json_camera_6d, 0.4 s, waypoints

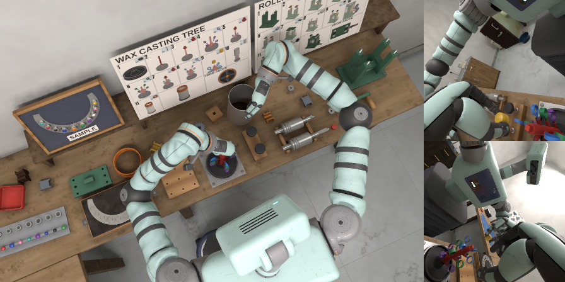R 116 -94 1178, -41 52 75, -26 72 -64, 18, tips 13 19 105, 13 61 106, 5 37 62. L 44 31 1164, 7 7 100, -99 -11 8, 7, tips 13 -24 104, 13 -50 105, 6 -37 55. Base. Camera 1337, 0 -28 -96
{"right": {"position": [0.116, -0.094, 1.178], "rotation": [0.874, 0.459, 0.162, -0.261, 0.723, -0.639], "gripper": 0.018, "thumb": [0.013, 0.019, 0.105], "index": [0.013, 0.061, 0.106], "middle": [0.005, 0.037, 0.062]}, "left": {"position": [0.044, 0.031, 1.164], "rotation": [-0.115, 0.992, -0.060, -0.991, -0.110, 0.077], "gripper": 0.007, "thumb": [0.013, -0.024, 0.104], "index": [0.013, -0.050, 0.105], "middle": [0.006, -0.037, 0.055]}, "base": [0.000, 0.000, 0.000]}

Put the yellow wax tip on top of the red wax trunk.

{"right": {"position": [0.116, -0.094, 1.178], "rotation": [0.874, 0.458, 0.161, -0.261, 0.724, -0.639], "gripper": 0.018, "thumb": [0.013, 0.019, 0.105], "index": [0.012, 0.060, 0.106], "middle": [0.005, 0.037, 0.061]}, "left": {"position": [0.038, 0.038, 1.205], "rotation": [0.026, 0.952, -0.306, -0.999, 0.037, 0.032], "gripper": 0.000, "thumb": [0.013, -0.031, 0.103], "index": [0.014, -0.044, 0.103], "middle": [0.006, -0.037, 0.055]}, "base": [0.000, 0.000, 0.000]}
